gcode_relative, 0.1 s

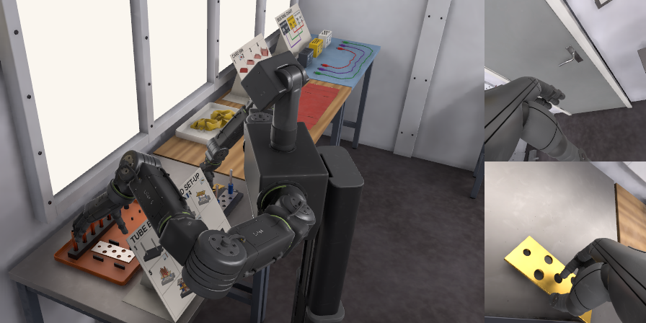R 200 -577 885, -16 25 -96, 53 -79 -30, 13, tips 13 21 104, 13 58 105, 6 36 62, -9 34 56, -18 33 50. L 493 165 1297, 0 0 -100, -100 0 0, 81, tips 13 10 103, 18 -89 104, 3 -90 105, -11 -90 102, -24 -88 86. Base. Camera 319 1102 2071, -13 -84 -53, -99 12 4

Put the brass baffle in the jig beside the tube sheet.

T1 G91 G1 X-0.4 Y0.7 Z-1.3 A0.0 B0.0 C0.0 S13.5
